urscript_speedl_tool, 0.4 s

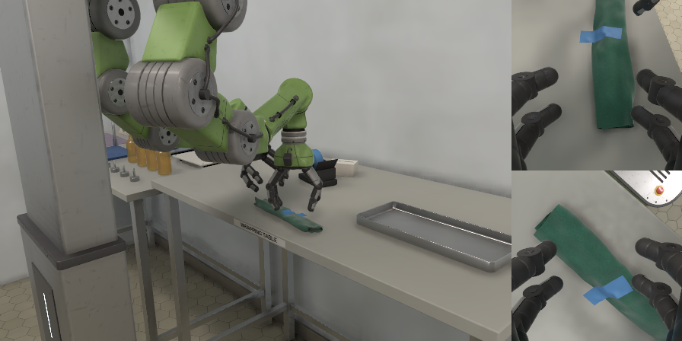R 79 384 1062, -1 100 -8, -97 1 22, 66, tips 18 -41 146, 18 41 146, -18 41 147, -18 -41 146. L 24 375 1231, 37 65 -66, -87 -1 -49, 66, tips 19 41 147, 18 -41 147, -18 -41 147, -18 41 147. Base. Camera 1321, -1 27 96, 100 4 0

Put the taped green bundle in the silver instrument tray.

speedl(in_tool([0.031, -0.037, 0.001, 0.06, 0.04, -0.53]), a=5) # right
rq_move(121) # right
set_thumb([0.000, 0.000, 0.000]) # right
set_index([0.000, 0.000, 0.000]) # right
set_middle([0.000, 0.000, 0.000]) # right
set_ring([0.000, 0.000, 0.000]) # right
speedl(in_tool([0.000, 0.020, 0.007, 0.03, -0.23, -0.02]), a=5) # left
rq_move(121) # left
set_thumb([0.000, 0.000, 0.000]) # left
set_index([0.000, 0.000, 0.000]) # left
set_middle([0.000, 0.000, 0.000]) # left
set_ring([0.000, 0.000, 0.000]) # left
set_base([0.000, 0.000, 0.000])
